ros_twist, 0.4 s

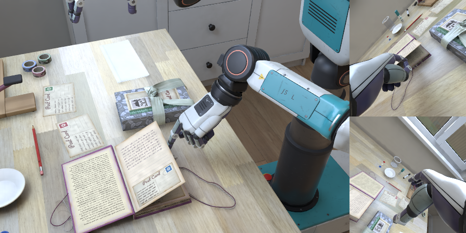R 635 15 338, 0 0 -100, 100 0 0, 93, tips 15 -10 122, 21 103 119, 4 105 123, -13 105 119, -28 101 98. L 484 166 67, -9 0 -100, -100 0 9, 0, tips 33 -78 95, 29 -112 115, 6 -29 74, -8 -26 69, -19 -29 64. Camera 741 731 708, -25 -70 -67, -94 34 0

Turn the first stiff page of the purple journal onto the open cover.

right_twist: {linear: {x: 0.000, y: 0.000, z: 0.000}, angular: {x: 0.00, y: 0.00, z: 0.00}}
right_gripper: {position: 0.093}
right_thumb: {thumb_x: 0.000, thumb_y: 0.000, thumb_z: 0.000}
right_index: {index_x: 0.000, index_y: 0.000, index_z: 0.000}
right_middle: {middle_x: 0.000, middle_y: 0.000, middle_z: 0.000}
right_ring: {ring_x: 0.000, ring_y: 0.000, ring_z: 0.000}
right_little: {little_x: 0.000, little_y: 0.000, little_z: 0.000}
left_twist: {linear: {x: 0.057, y: -0.001, z: 0.045}, angular: {x: 0.00, y: -0.52, z: 0.00}}
left_gripper: {position: 0.000}
left_thumb: {thumb_x: 0.000, thumb_y: 0.000, thumb_z: 0.000}
left_index: {index_x: 0.000, index_y: 0.005, index_z: 0.001}
left_middle: {middle_x: 0.000, middle_y: 0.000, middle_z: 0.000}
left_ring: {ring_x: 0.000, ring_y: 0.000, ring_z: 0.000}
left_little: {little_x: 0.000, little_y: 0.000, little_z: 0.000}
